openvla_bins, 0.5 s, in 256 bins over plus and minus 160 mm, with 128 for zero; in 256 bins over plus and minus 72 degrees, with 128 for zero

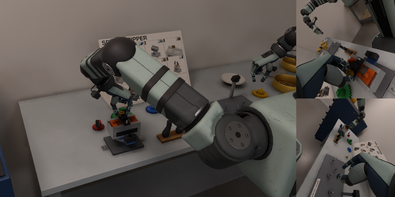R 434 -75 1173, -5 86 51, -100 -3 -6, 10, tips 12 23 104, 12 56 105, 5 37 62, -8 34 55. L -92 50 1053, -5 85 52, -97 9 -24, 15, tips 12 -23 104, 22 -51 106, 4 -49 105, -8 -35 48. Base. Camera 1520, 6 -86 -51

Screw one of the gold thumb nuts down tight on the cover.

128 128 128 128 128 128 32 128 128 128 128 128 128 128 128 128 128 128 128 128 128 128 131 87 104 88 128 134 128 127 121 128 129 119 128 128 129 130 128 128 128
